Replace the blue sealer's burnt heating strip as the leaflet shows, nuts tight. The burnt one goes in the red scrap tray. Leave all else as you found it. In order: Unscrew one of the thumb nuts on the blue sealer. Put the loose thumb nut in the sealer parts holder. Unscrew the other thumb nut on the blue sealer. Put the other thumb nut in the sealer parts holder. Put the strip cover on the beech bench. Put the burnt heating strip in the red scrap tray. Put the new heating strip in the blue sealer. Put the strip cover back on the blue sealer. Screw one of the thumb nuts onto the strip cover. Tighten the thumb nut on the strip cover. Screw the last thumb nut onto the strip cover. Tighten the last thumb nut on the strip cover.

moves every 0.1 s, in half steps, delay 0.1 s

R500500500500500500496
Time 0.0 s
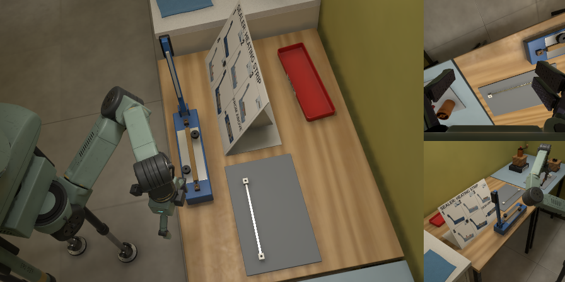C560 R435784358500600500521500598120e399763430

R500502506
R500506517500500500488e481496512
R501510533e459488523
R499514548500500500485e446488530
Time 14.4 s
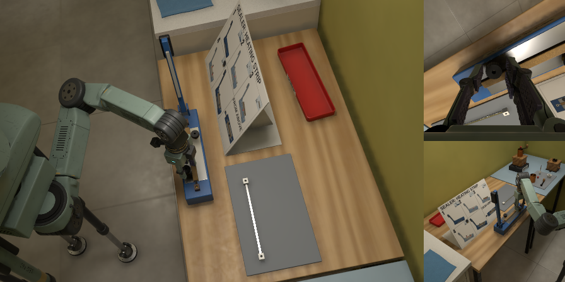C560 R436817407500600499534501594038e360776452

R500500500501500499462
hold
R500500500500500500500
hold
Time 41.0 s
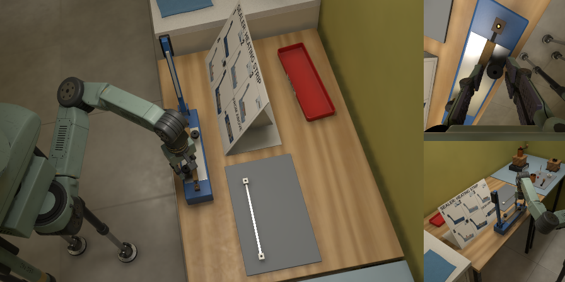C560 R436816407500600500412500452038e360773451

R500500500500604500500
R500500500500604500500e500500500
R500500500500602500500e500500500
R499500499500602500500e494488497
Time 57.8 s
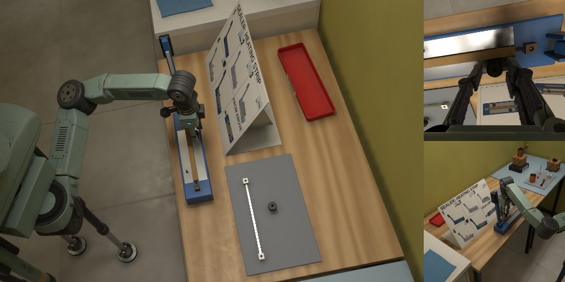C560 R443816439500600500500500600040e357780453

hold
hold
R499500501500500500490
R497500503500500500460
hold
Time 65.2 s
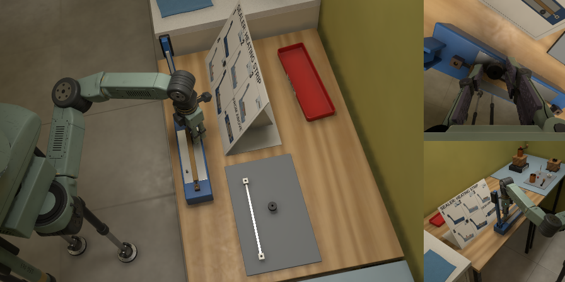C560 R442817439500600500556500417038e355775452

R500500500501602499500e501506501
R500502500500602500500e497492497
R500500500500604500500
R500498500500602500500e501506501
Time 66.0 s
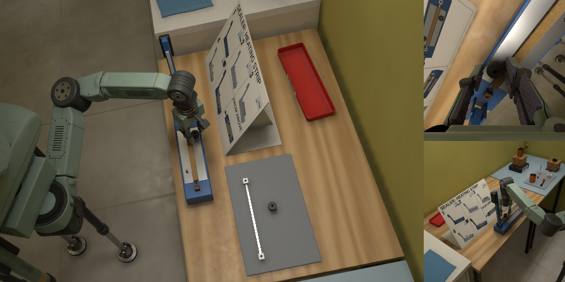C560 R442817439500600500421500439038e355774452

R501500499500602500500e497488497
R499498499500602500500
R500500500500604500500e500500500
R501500501500604500500e499494499
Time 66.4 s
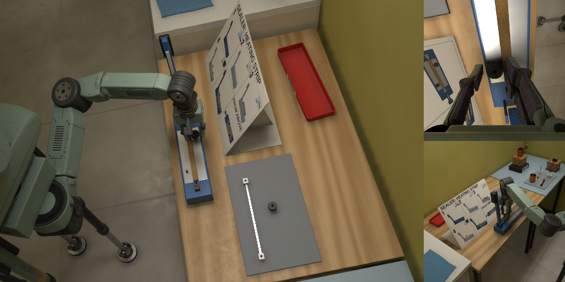C560 R442817439500600500400500509038e355775452

R500498500500602500500
R500500500500602500500e499496499
R500502500500602500500e499494499
R499500501500596500500
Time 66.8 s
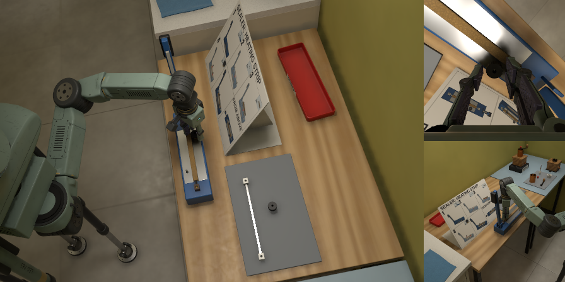C560 R443817439500600500434500575038e355775452

R500500500500584500500
R501500499500566500500
R500500500500548500500
R500500500500524500500
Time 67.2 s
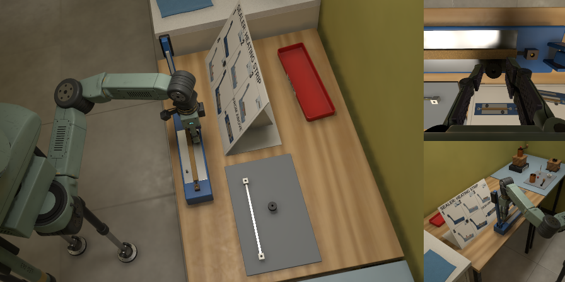C560 R443817439500600500489500599038e356777453

R500500500500508500500
hold
R500500500500500500462
hold
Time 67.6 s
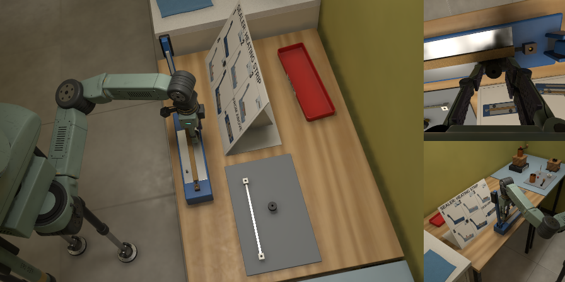C560 R443817439500600500501500600038e356778453

hold
hold
hold
hold
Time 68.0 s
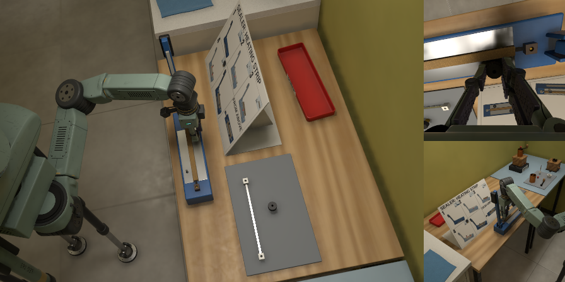C560 R443817439500600500501500600025e356778453

hold
hold
hold
hold
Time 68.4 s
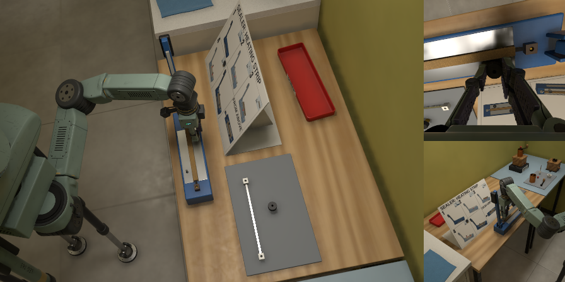C560 R443817439500600500501500600024e356778453

R500496503
R500494503500496500500
R500494503500482500500
R499494501500464500500
R499492501500442500500e494476494
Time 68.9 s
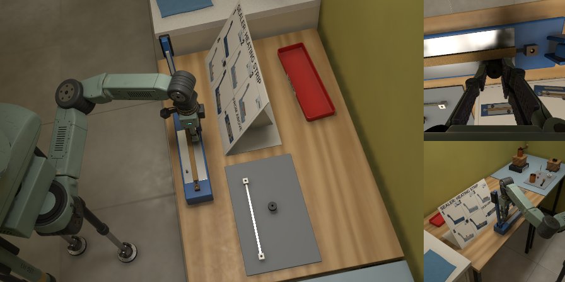C560 R443817439500600499492501600024e356778453

R497492503500426500500e493470493
R499492501500412500500
R499492501500400500500
R499492501500398500500
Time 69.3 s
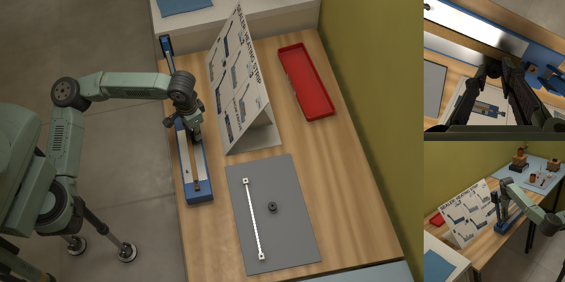C560 R442817439500600500440501580024e355773452

R499492501500398500500
R499492501500396500500
R500494500500398500500
R500494500500398500500e500488494
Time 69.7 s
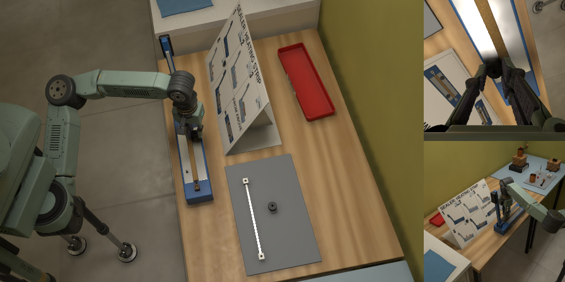C560 R442817439501600500401501517024e353768450

R500494500500398500500
R500494500500398500500e504504501
R501494501500396500500
R501494501500398500500e503494497
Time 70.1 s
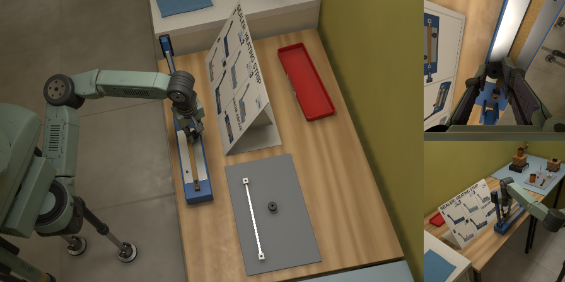C560 R442817439500600500417500445024e353766449

R501494501500398500500e503502500
R501494501500396500500
R501494501500396500500e503506503
R501494501499396499500
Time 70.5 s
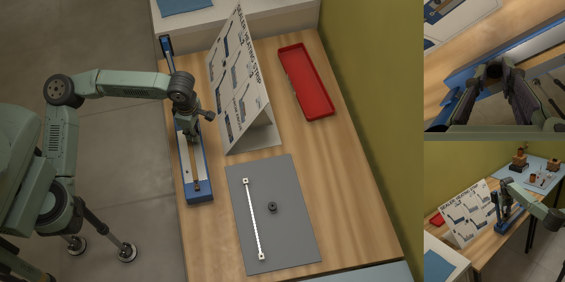C560 R442817439500600500476500403024e353765449

R501494501499396499500e500494497
R503496503500396500500e503502500
R503496503500396500500
R503496503501396499500e500504503
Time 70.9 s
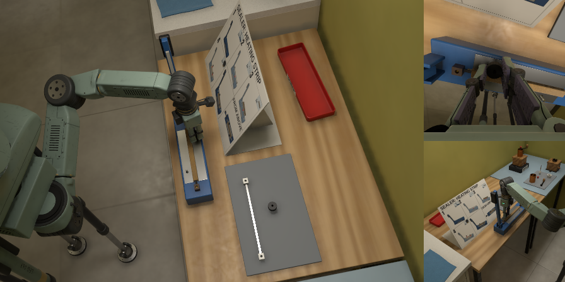C560 R442817438499600500549500413024e353766449

R503496503501398499500e499502501
R503496503501398499500e499496499
R500496503501398499500e499498499
R500496503501396499500e497494497
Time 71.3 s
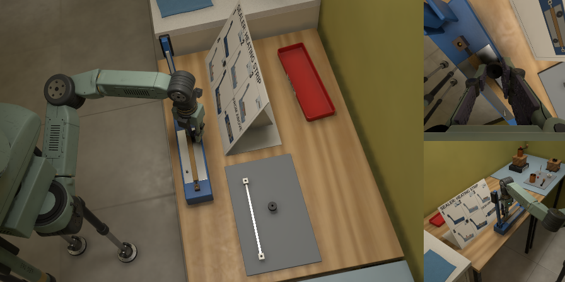C560 R442817438500600499595500469024e353766449

R500496503501396499500e501504501
R500496503501396499500e500500500
R500496503501400501500e500492497
R500496503501406501500e503500500
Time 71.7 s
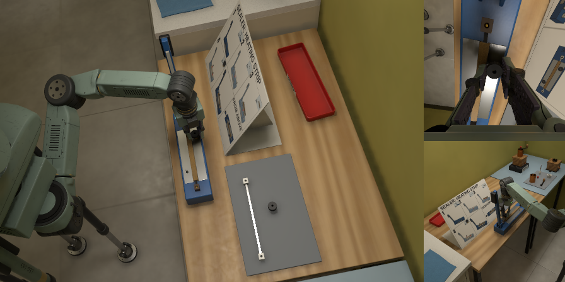C560 R443817438500600499590500544024e353766449

R500494503501416501500
R500494503500434500500e499490496
R500494503500452500500
R500494503500474500500
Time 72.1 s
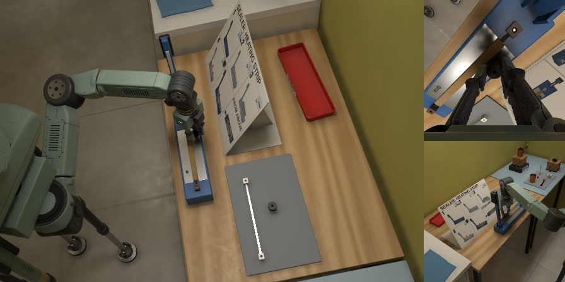C560 R443817439500600499554500584024e353765449

hold
hold
R500496503501500501515
R500498503501500501514
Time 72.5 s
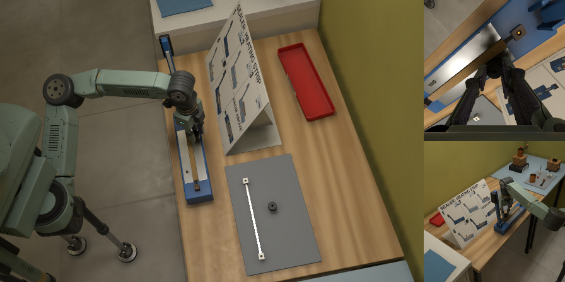C560 R443817439500600499547500588024e353765449

R500500503
hold
hold
hold
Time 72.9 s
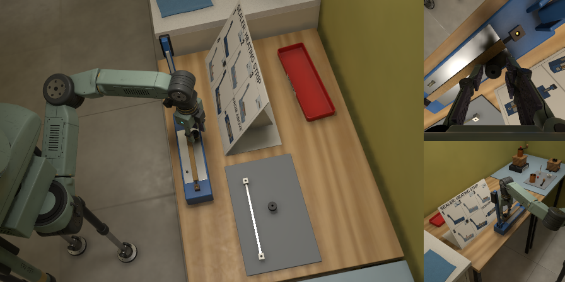C560 R443816439500600500547500588038e353764449

hold
R499500501500516500500
R499500501500536500500
R500500500500558500500
R501500499500574500500
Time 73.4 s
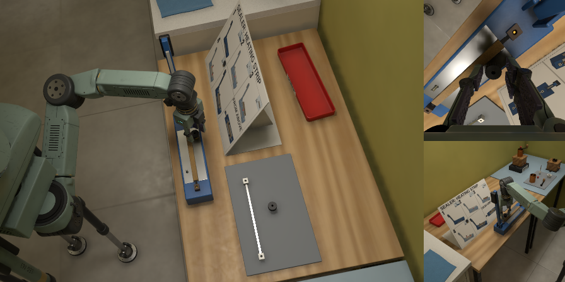C560 R442816439500600500558500582038e353765449

R499500499500590500500
R500500500500598500500
R500500500500602500500
R500502500500602500500e508538511
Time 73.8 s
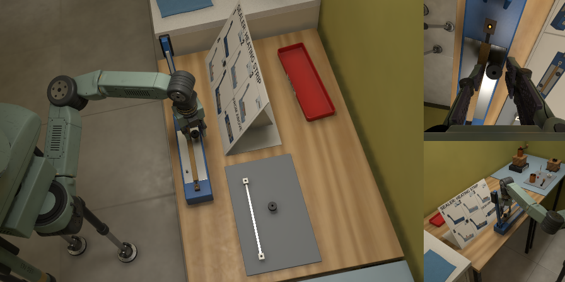C560 R442816439500600500594500533038e354770451

R500500500500604500500e504516504
R500500500500602500500e501496499
R500498500500602500500
R500500500500604500500e500500500
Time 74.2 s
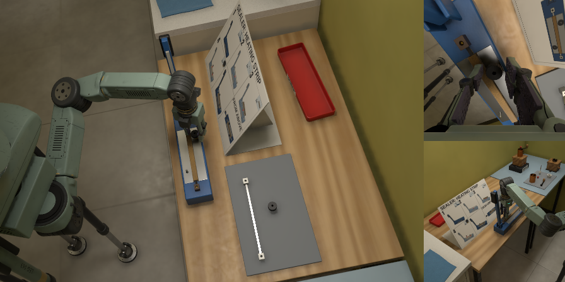C560 R443817439500600500592500460038e355774452

R500500500500602500500e499494499
R500500500500604500500
R500500500500602500500e500500500
R501500501500600500500e497492497
